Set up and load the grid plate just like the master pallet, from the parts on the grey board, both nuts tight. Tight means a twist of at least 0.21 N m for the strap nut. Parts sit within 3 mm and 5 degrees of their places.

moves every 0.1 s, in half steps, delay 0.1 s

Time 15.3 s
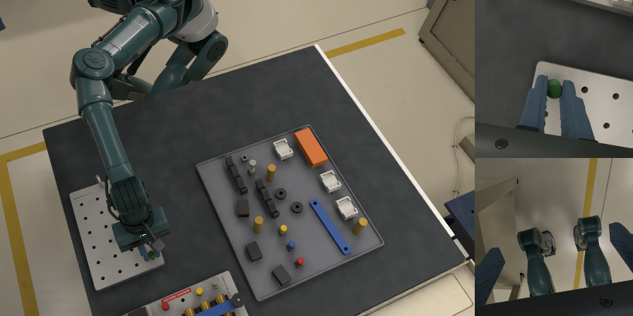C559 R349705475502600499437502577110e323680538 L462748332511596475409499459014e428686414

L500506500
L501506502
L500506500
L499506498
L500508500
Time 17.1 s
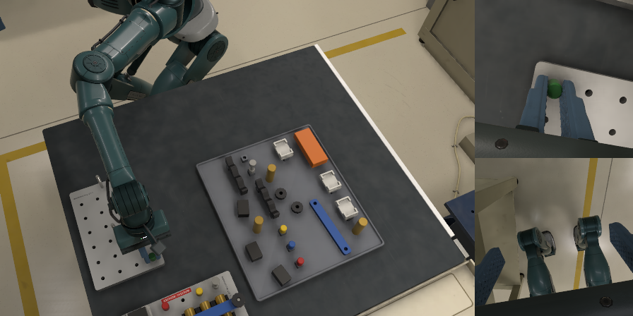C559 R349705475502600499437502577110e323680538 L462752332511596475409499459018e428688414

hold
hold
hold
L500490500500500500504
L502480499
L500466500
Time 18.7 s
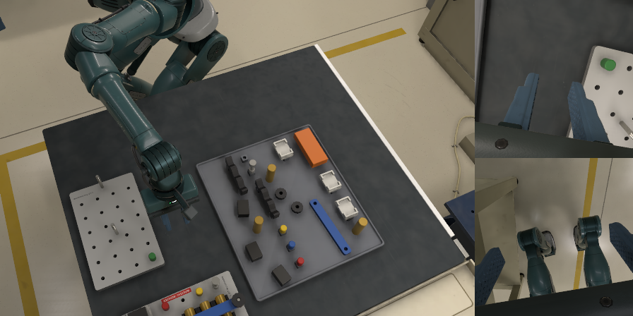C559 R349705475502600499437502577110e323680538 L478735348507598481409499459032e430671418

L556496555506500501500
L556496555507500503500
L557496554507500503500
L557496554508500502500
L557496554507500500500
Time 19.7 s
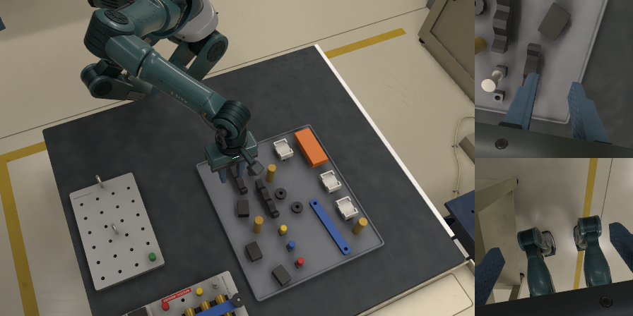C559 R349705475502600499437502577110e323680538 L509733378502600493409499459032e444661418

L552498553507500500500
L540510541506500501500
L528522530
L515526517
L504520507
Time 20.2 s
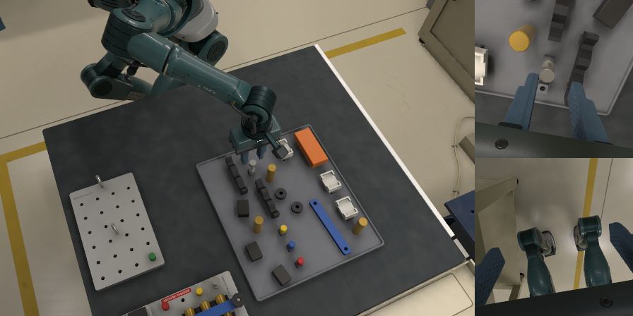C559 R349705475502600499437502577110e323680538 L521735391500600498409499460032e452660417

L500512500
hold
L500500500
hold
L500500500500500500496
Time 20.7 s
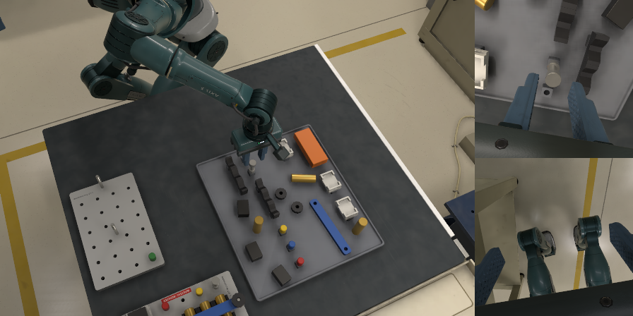C559 R349705475502600499437502577110e323680538 L521738391500600498409499460032e453661416

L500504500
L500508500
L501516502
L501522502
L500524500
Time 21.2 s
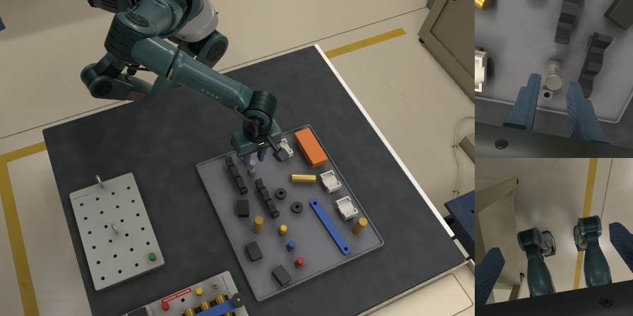C559 R349705475502600499437502577110e323680538 L521740392500600498409499460028e453662416

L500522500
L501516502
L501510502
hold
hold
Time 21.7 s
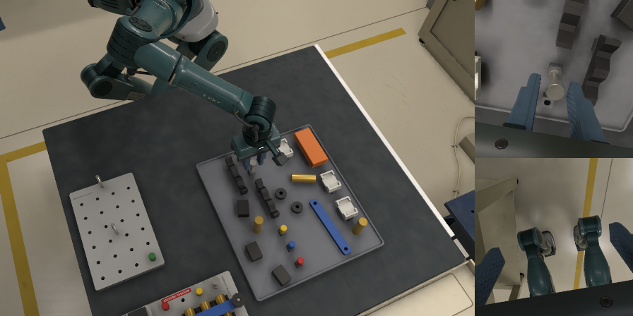C559 R349705475502600499437502577110e323680538 L522745392500600498409499460028e454663415

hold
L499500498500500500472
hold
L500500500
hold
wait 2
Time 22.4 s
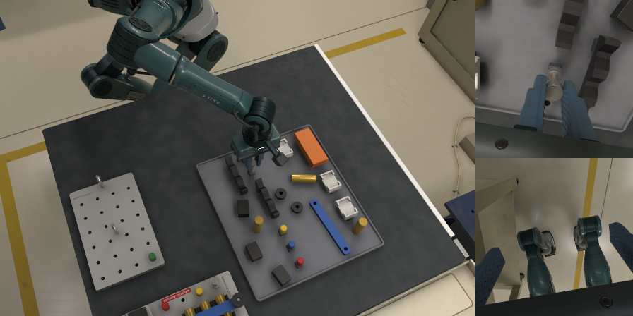C559 R349705475502600499437502577110e323680538 L521745392500600498409499460016e454663415

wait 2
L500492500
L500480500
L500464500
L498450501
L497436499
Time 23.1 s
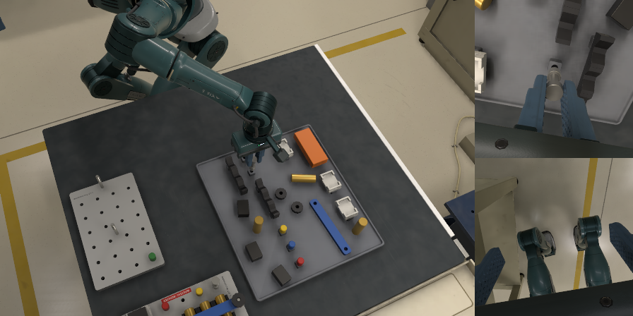C559 R349705475502600499437502577110e323680538 L522739392500600498409499459016e453662416

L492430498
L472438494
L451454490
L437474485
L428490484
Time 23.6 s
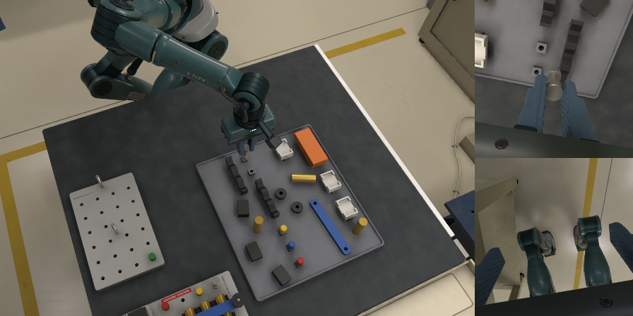C559 R349705475502600499437502577110e323680538 L514724390501600498409500459016e447657420

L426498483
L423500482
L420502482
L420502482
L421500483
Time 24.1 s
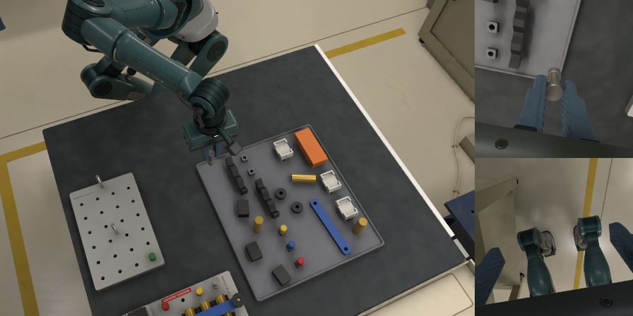C559 R349705475502600499437502577110e323680538 L493723385501600498409500459016e431658425

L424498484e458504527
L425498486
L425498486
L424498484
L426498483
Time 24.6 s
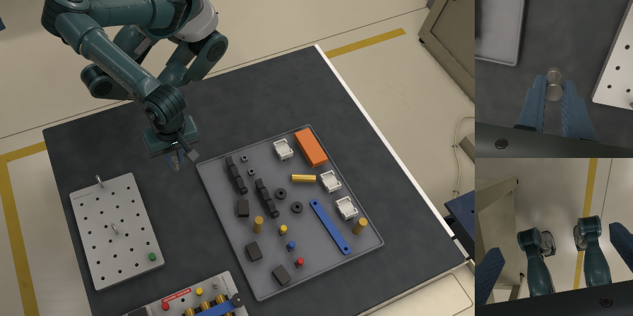C559 R349705475502600499437502577110e323680538 L472723380501600498409500459016e418661432

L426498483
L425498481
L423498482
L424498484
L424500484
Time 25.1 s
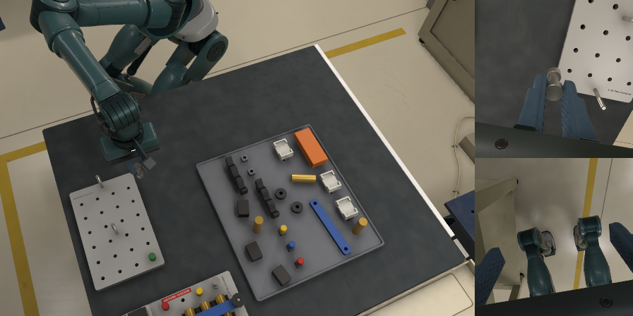C559 R349705475502600499437502577110e323680538 L451723375501600498409500459016e410665437

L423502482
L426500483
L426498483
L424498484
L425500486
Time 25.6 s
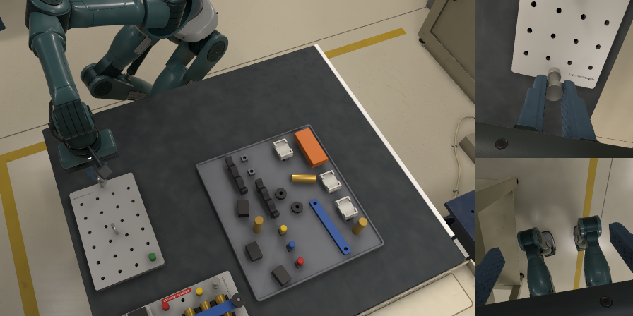C559 R349705475502600499437502577110e323680538 L431722370501600498409500459016e405669440

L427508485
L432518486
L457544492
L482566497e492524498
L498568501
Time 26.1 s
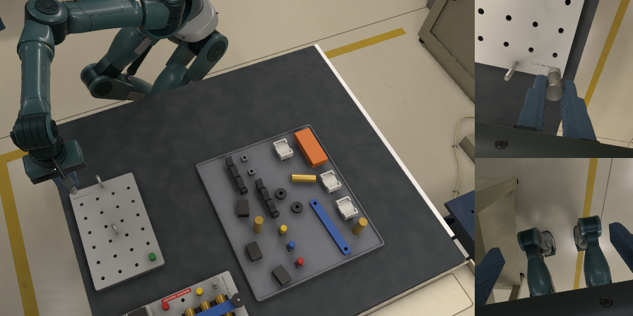C559 R349705475502600499437502577110e323680538 L415730366501600498409500460016e402675440

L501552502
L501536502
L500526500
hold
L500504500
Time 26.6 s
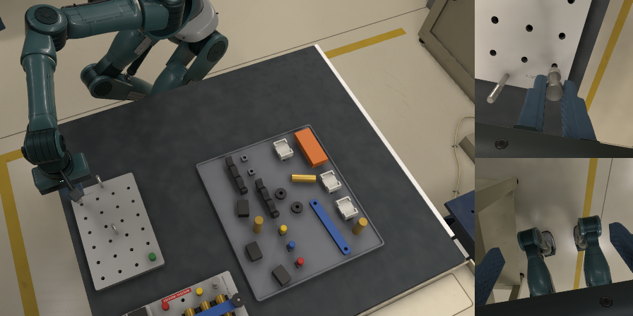C559 R349705475502600499437502577110e323680538 L415741367500600498409499459016e400680440

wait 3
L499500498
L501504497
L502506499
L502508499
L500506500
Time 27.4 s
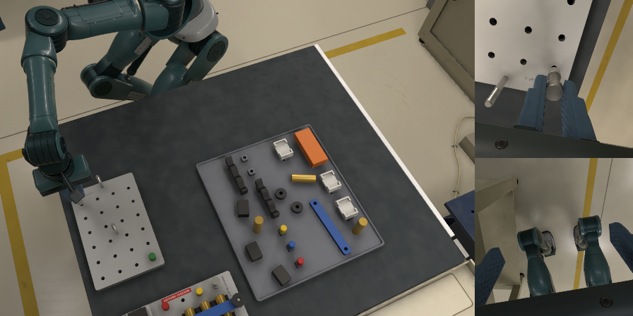C559 R349705475502600499437502577110e323680538 L415742366500600498409499459016e400681440

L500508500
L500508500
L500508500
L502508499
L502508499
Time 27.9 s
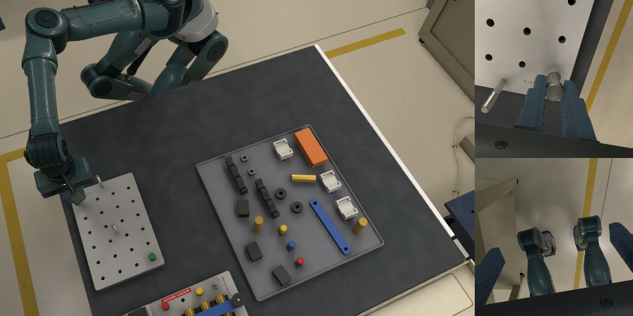C559 R349705475502600499437502577110e323680538 L415744366500600498409499460016e400682440

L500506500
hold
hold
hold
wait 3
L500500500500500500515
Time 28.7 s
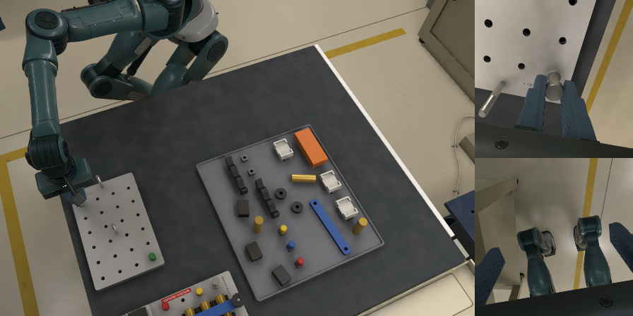C559 R349705475502600499437502577110e323680538 L415746366500600498409499459016e400682439

L500500500500500500512
hold
hold
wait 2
L502490499
L502478499500500500505
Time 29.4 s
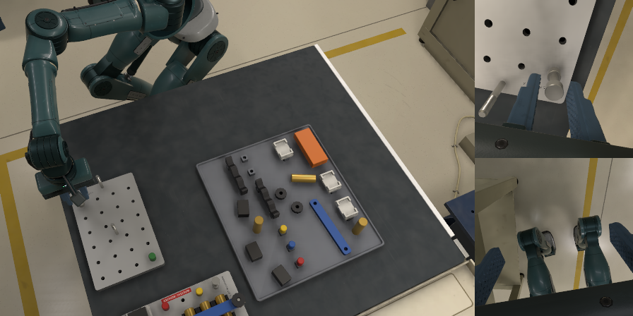C559 R349705475502600499437502577110e323680538 L415745366500600498409499460028e400682439

L499464498
L501454502500500500496
L517446504
L536448508
L554468511
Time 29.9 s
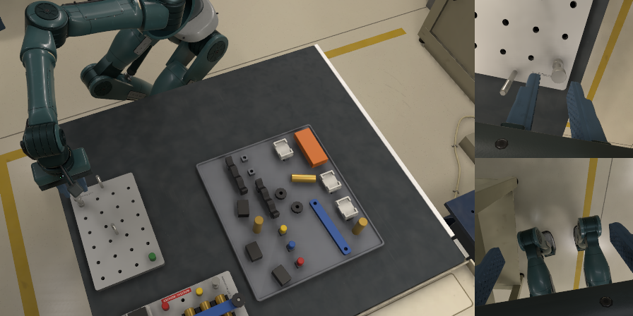C559 R349705475502600499437502577110e323680538 L417734367500600498409499460030e401677440

L568490514
L575500514
L578502515
L577500513
L576498512
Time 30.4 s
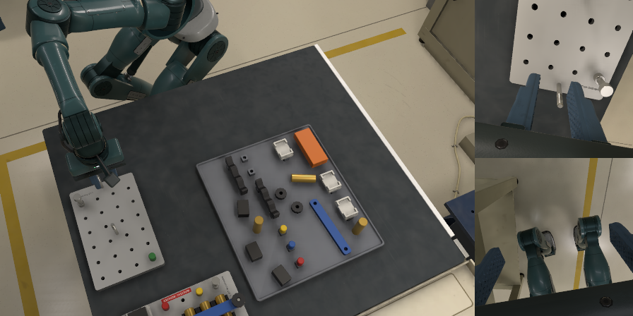C559 R349705475502600499437502577110e323680538 L436731371500600498409499460030e404673439

L574498513502500499500
L577500513e525482480
L578500515
L576502516
L576502516
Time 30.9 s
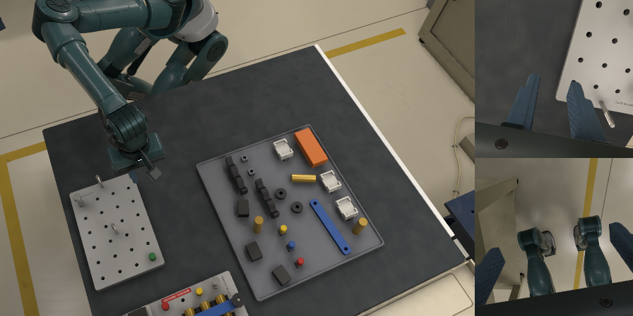C559 R349705475502600499437502577110e323680538 L457731375500600498409499459030e410668434

L576500516
L576498516
L575498514
L576500516
L577500518
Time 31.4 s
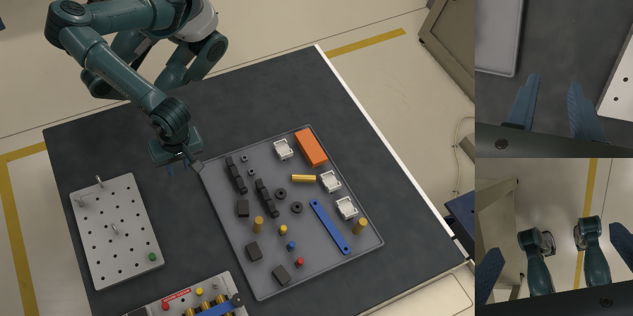C559 R349705475502600499437502577110e323680538 L478731380500600498409499460030e419665428

L576500516
L575500514
L577502513
L578506515
L572516514
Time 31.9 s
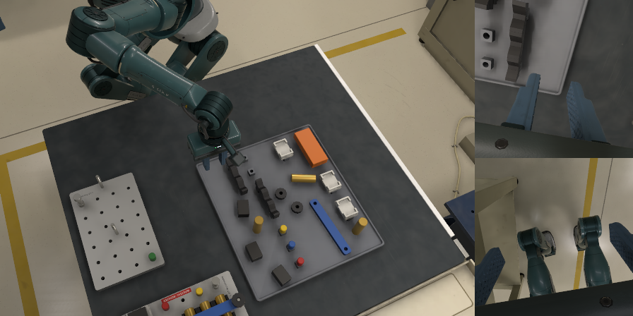C559 R349705475502600499437502577110e323680538 L499731384500600498409500460030e432663421

L564526512
L544538506
L523544502
L507538500
L498526501
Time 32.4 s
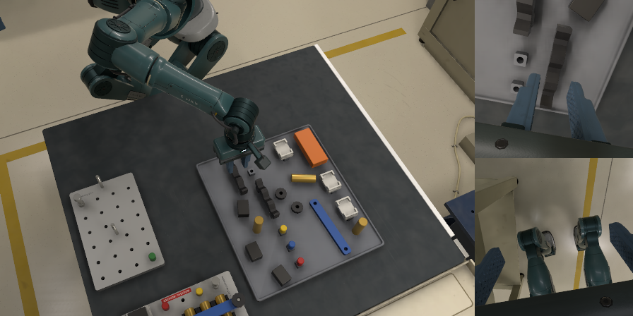C559 R349705475502600499437502577110e323680538 L511740387500600499409500460030e444665416

L498512501
hold
L500500500
hold
L500502500500500500497
L500506500
L502510499
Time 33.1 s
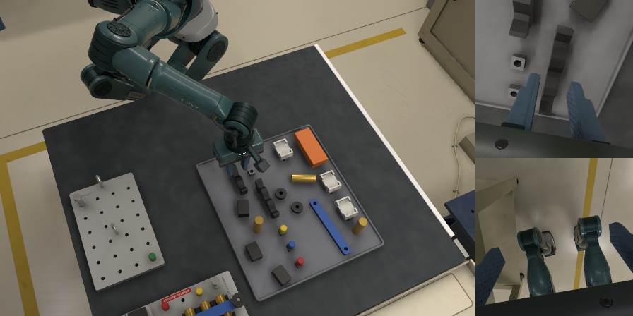C559 R349705475502600499437502577110e323680538 L511743387500600498409500460027e444667415

L502518499
L502526499
L501530497500498500500
L501528497
L500522500
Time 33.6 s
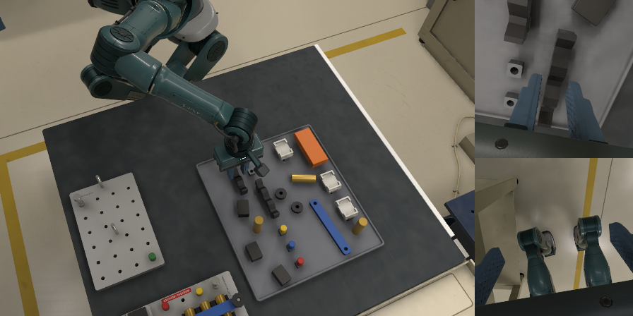C559 R349705475502600499437502577110e323680538 L511748387500600499409500459027e445669414

L498514501
L500506500
L500502500
hold
hold
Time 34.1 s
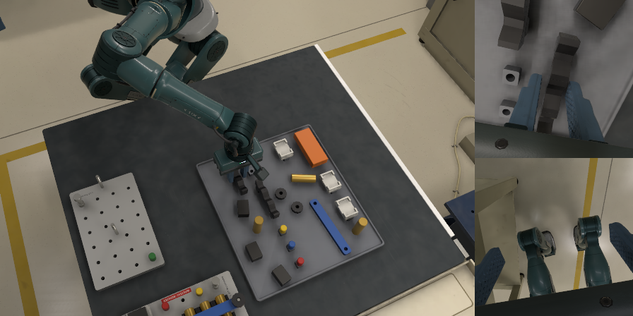C559 R349705475502600499437502577110e323680538 L511752387500600499409500459027e445670413

L500500500500500500473
hold
hold
hold
hold
hold
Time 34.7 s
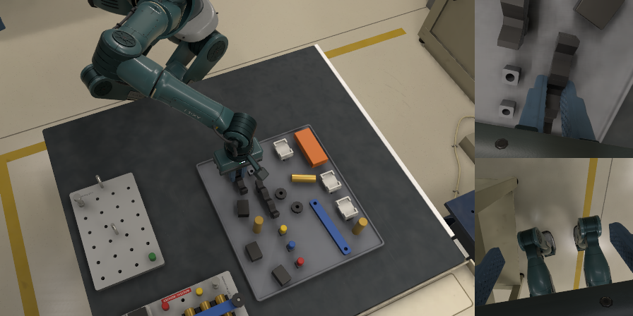C559 R349705475502600499437502577110e323680538 L511752387500600499409500459015e445670413

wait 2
L500490500
L500480500
L500466500
L497454499
L483446496
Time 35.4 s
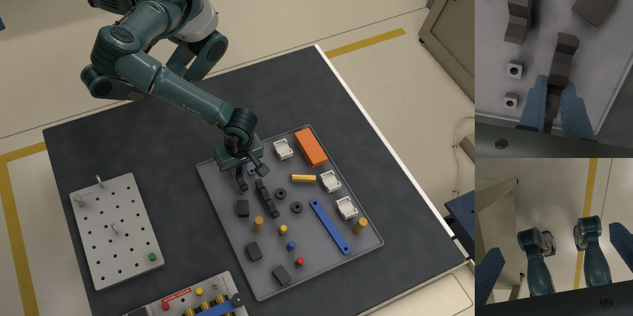C559 R349705475502600499437502577110e323680538 L511746387500600498409500459015e445669414

L466442491
L451448486
L442460482
L435472479
L430480478
